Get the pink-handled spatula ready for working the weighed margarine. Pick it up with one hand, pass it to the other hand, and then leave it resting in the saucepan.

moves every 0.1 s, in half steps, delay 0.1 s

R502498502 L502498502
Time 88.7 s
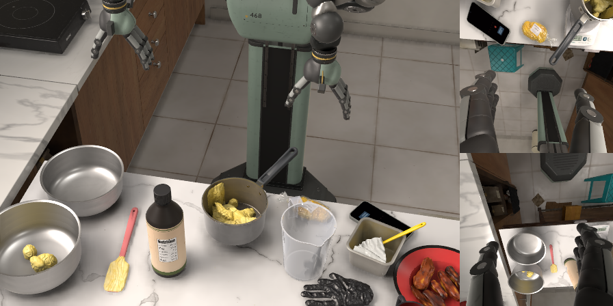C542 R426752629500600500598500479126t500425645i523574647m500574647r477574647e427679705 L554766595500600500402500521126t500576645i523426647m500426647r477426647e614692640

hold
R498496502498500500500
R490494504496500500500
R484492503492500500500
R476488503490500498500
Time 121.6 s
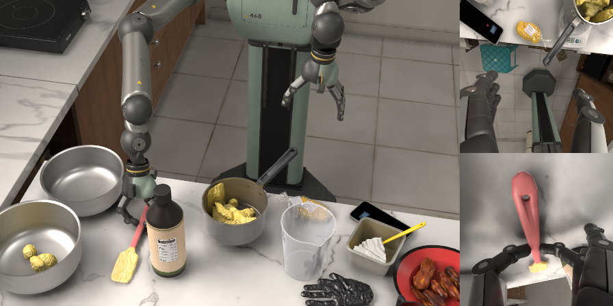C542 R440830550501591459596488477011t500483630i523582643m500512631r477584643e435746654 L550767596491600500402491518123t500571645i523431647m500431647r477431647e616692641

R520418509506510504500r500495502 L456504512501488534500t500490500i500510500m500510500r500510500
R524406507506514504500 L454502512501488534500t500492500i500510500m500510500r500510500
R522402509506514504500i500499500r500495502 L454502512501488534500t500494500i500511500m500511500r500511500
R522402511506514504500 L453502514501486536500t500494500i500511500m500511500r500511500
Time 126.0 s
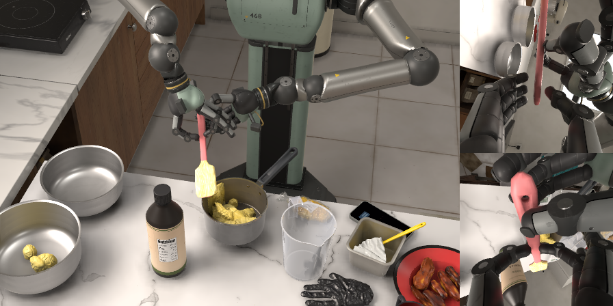C542 R481780578538588472592460499011t500483630i523577645m500511631r477578645e423716668 L480776597406511468494402483028t500524645i523478646m500478646r477478646e624757624

hold
L500498504t500498500i500501501m500501501r500501501
L496498504t500495500i500504501m500504501r500504501
Lt500495500
Lt500495500i500506500m500506500r500506500
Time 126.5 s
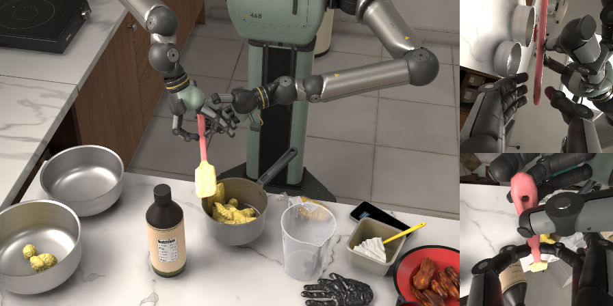C542 R481780578538588472592460499011t500483630i523577645m500511631r477578645e423716668 L480776597406511468495402483026t500522645i523479647m500479647r477479647e623757624

Lt500495500i500506500m500506500r500506500
Lt500495500i500506500m500506500r500506500
Lt500495500i500506500m500506500r500506500
Lt500495500i500506499m500506499r500506499
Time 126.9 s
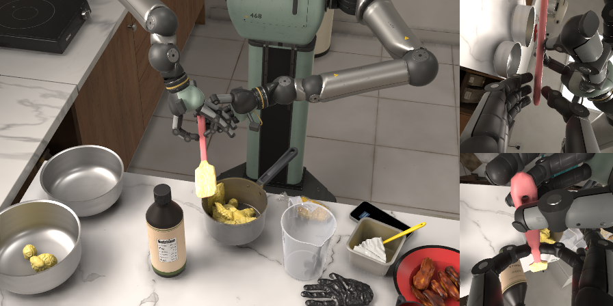C542 R481780578538588472592460499011t500483630i523577645m500511631r477578645e423716668 L480776597406511468494402483013t500517645i523486647m500486647r477486647e623757624

Lt500495500i500506499m500506499r500506499
Lt500500499i500501500m500501500r500506500
Lt500500499r500505500
Lt500488495i500507497m500507497r500504498
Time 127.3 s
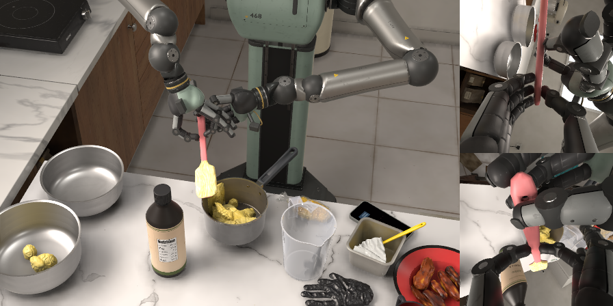C542 R481780578538588472592460499011t500483630i523577645m500511631r477578645e423716668 L480776597406511468494402483007t500514645i523490647m500489647r477493647e623757624

Lt500477489i500513494m500513494r500508495
Lt500470483i500517492m500517492r500512493
Lm500517492
Lt500474484i500517492m500518492
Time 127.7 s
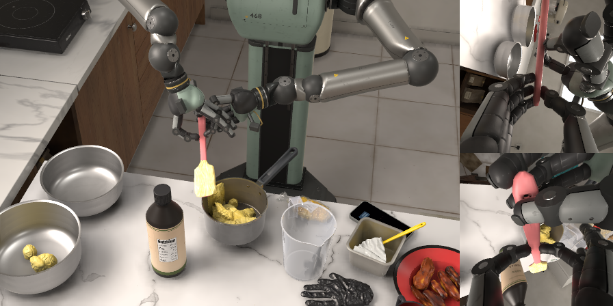C542 R481780578538588472592460499011t500483630i523577645m500511631r477578645e423716668 L480776597406511467494402483003t500511644i523490647m500490647r477496645e623757624

Rt500514491m500478484 Lt500474485r500510495
Rt500505498m500491496
Rt500499500m500500501
Rm500501500
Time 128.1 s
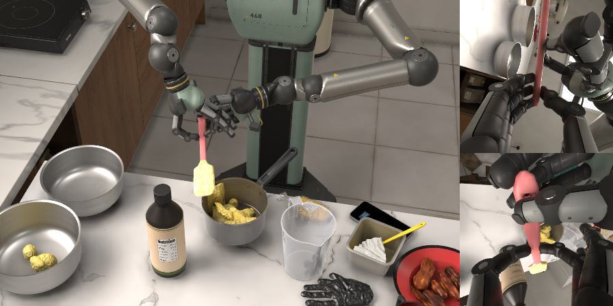C542 R481780578538588472592460499011t500483630i523577645m500511632r477578645e423716669 L480776597406511467494402483003t500510644i523490647m500490647r477497645e623757624

R502500502t500499500
Rt500498500m500502500
Rt500496500i500502499m500504500r500502499
Rt500493500i500510495m500508499r500509495
